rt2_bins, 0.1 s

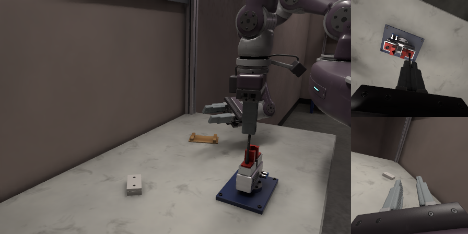R 412 -115 136, 68 73 4, 61 -60 51, 32. L 277 100 178, -2 0 -100, 5 100 0, 4. Base. Camera 238 702 378, 32 -90 -29, -94 -33 0

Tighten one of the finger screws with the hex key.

0 128 128 128 128 128 128 169 128 129 128 128 127 84 255 128 128 128
